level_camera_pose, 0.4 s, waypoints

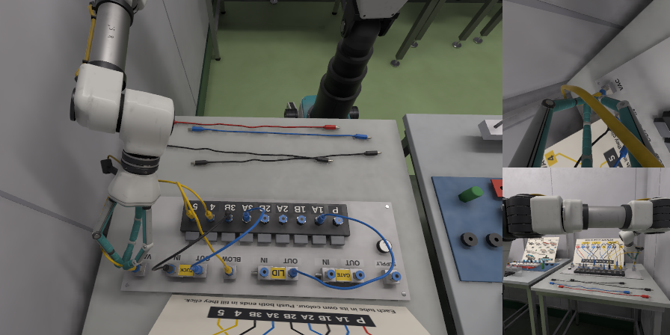R -257 549 62, -30 68 -67, 81 55 19, 0, tips 0 -3 200, 2 4 200, -6 6 201. Base. Camera 654, -1 90 43, 100 1 0
R436637265470568433581555519000t500500500i500500500m500500500 B500500500

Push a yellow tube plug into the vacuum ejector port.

R436639265470568433581555519007t500513495i489490494m514490493
